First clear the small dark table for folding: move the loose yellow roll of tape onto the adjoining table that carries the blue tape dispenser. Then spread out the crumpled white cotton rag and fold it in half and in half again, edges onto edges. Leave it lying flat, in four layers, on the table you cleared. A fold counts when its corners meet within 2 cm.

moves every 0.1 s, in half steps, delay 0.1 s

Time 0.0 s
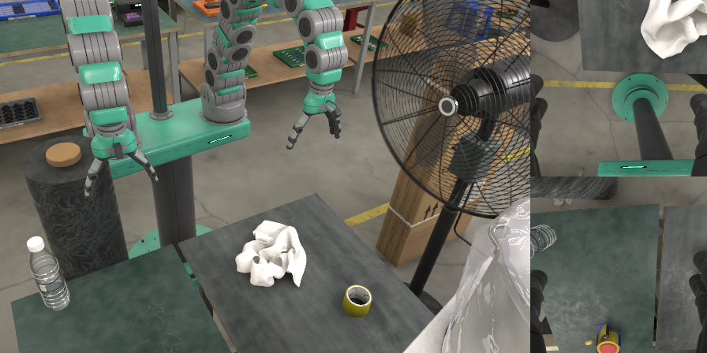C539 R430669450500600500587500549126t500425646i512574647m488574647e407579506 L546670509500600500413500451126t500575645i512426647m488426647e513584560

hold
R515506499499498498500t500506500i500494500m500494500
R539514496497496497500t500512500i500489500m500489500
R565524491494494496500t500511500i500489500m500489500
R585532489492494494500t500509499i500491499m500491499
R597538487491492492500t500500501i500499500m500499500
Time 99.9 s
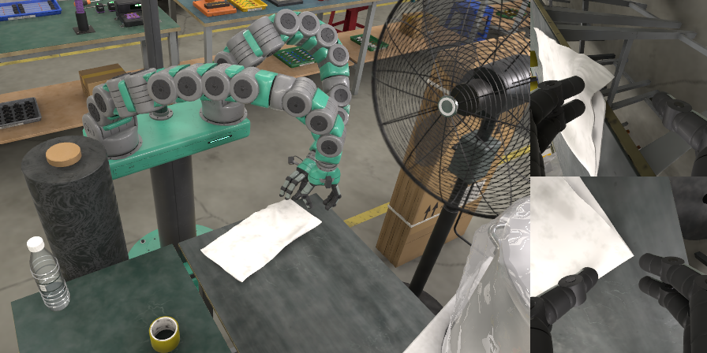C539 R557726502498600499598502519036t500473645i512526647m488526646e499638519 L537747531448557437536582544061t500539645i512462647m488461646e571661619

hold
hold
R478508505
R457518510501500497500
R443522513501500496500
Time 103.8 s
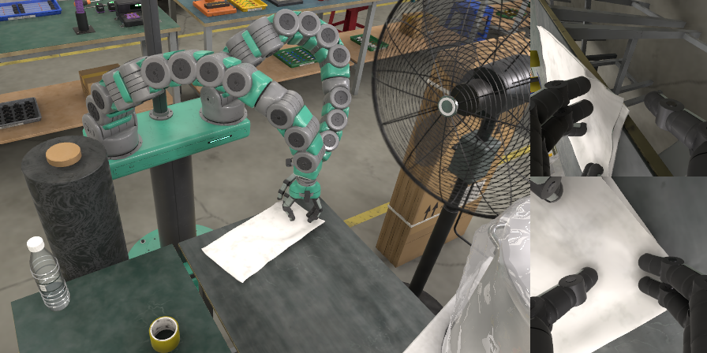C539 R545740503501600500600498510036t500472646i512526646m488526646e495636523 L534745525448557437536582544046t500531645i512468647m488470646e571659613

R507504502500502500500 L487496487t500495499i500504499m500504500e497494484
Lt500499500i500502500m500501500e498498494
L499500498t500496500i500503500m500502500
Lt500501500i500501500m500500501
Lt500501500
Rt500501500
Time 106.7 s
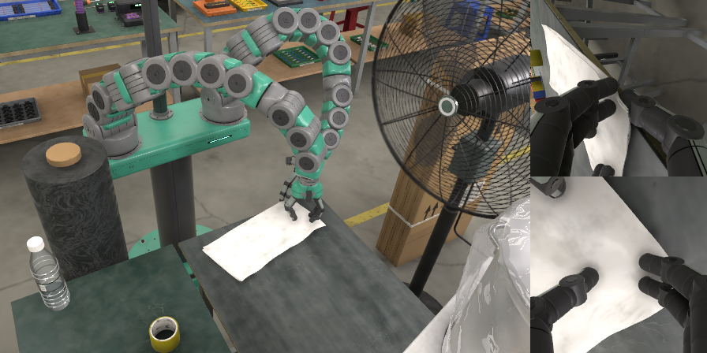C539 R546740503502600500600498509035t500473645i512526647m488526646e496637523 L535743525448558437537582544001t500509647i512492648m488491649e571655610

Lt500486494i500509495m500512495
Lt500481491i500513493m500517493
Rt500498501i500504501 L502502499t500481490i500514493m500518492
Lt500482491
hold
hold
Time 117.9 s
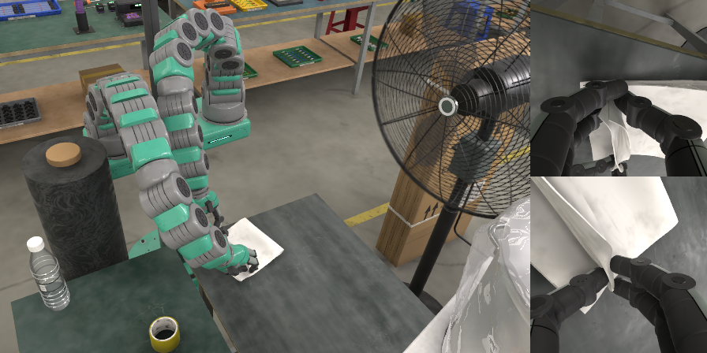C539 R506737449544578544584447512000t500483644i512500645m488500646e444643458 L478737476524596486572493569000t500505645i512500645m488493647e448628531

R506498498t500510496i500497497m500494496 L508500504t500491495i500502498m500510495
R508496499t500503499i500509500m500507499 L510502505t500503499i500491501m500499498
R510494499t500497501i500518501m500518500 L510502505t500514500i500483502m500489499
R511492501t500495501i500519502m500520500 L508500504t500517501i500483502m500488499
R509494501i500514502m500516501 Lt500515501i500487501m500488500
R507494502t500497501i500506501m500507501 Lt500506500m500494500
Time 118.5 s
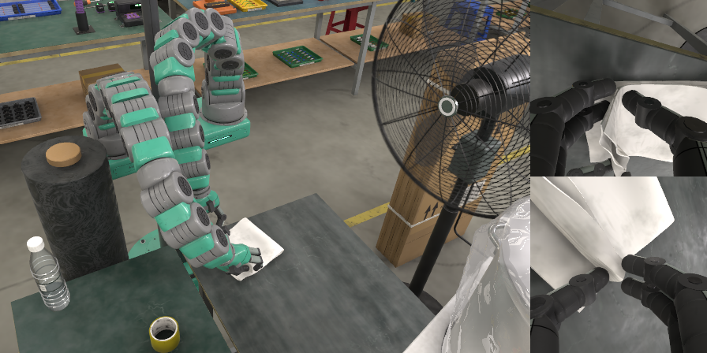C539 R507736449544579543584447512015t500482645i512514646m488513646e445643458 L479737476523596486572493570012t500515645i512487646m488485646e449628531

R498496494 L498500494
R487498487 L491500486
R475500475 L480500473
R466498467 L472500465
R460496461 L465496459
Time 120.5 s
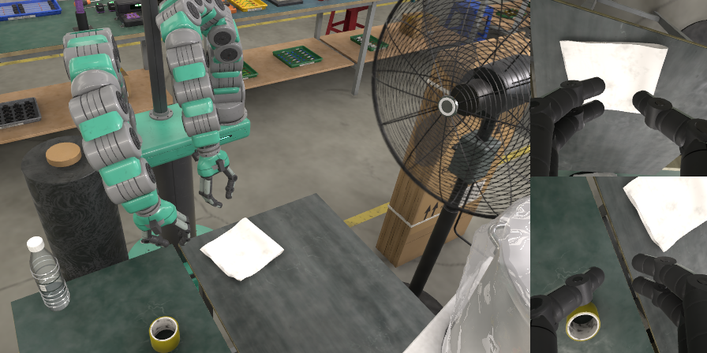C539 R459699436525594522593471520024t500479646i512520647m488520647e418605473 L485708484523596486572493570024t500521645i512480646m488480646e452606546

R473484502 L514492516
hold
R500502500
hold
hold
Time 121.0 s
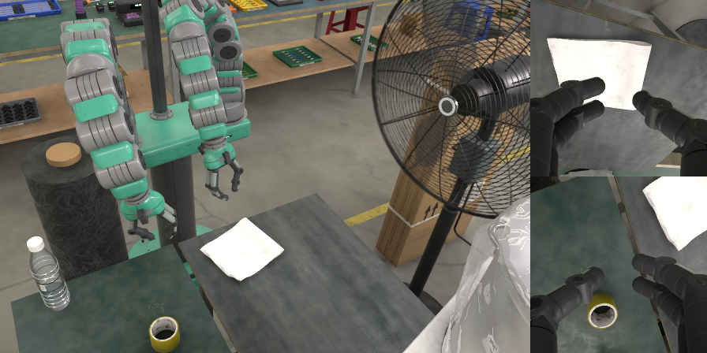C539 R451695436519597517595478521024t500479646i512520647m488520647e416600477 L489705489523596486571493570024t500521645i512480646m488480646e454604549

hold
hold
hold
hold
hold
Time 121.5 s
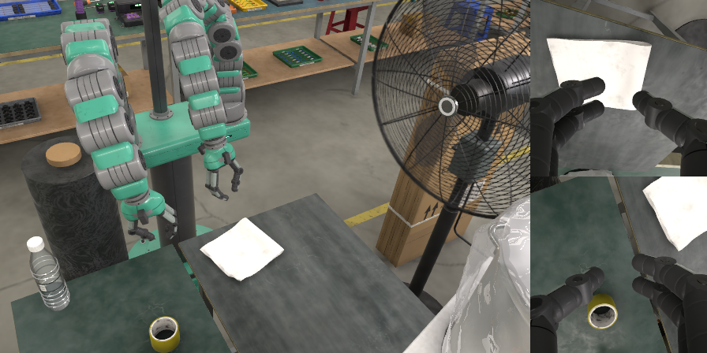C539 R451695436519597518595478521024t500479646i512520647m488520647e416600477 L489705489523596486571493570024t500521645i512480646m488480646e454604548

hold
hold
hold
hold
hold
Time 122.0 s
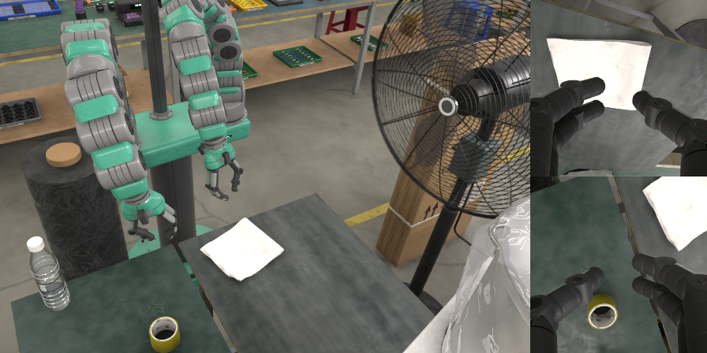C539 R451695436519597518595478521024t500479646i512520647m488520647e416600477 L489705489523596486571493570024t500521645i512480646m488480646e454604548

done
